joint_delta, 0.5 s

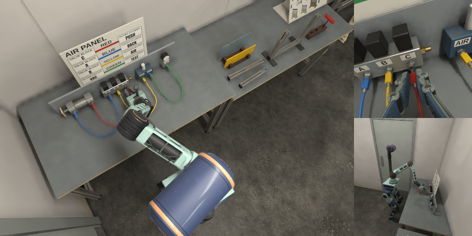R joints -37 54 -34 117 -8 -37 -143, 670 63 70, 81 1 -59, 2 -100 0, 14. Torso joints 387. Base. Camera -42 223 1376, 30 -23 -93, -52 -85 4

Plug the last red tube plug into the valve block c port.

R507504502482493510505486 B500500500
